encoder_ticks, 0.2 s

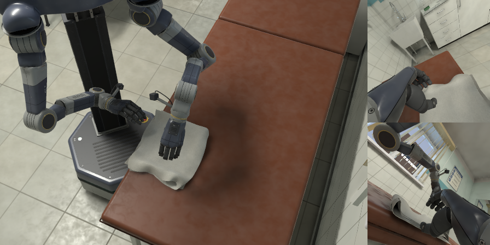R joints 17 28 -145 81 98 95 -59, 271 97 745, 76 48 -44, 37 24 90, 44, tips 15 18 124, 21 76 126, 4 76 125, -13 77 122, -28 79 109. L joints 54 46 -72 101 56 -73 -1, 485 132 828, -8 -11 -99, -81 59 0, 36, tips 15 -21 124, 21 -72 126, 4 -73 125, -13 -73 121, -27 -75 109. Torso joints 510. Camera 1214 -85 2073, -53 21 -82, 36 93 0
2242,2365,396,2969,3164,3128,1372,44,15,18,124,21,76,126,4,76,125,-13,77,122,-28,79,109,2660,2567,1224,3194,2683,1214,2031,36,15,-21,124,21,-72,126,4,-73,125,-13,-73,121,-27,-75,109,510

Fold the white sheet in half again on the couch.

2199,2375,411,2957,3135,3077,1401,44,15,18,124,21,76,126,4,76,125,-13,77,122,-28,78,109,2660,2567,1224,3193,2683,1215,2030,37,15,-21,124,21,-72,126,4,-73,125,-13,-73,121,-27,-75,109,511
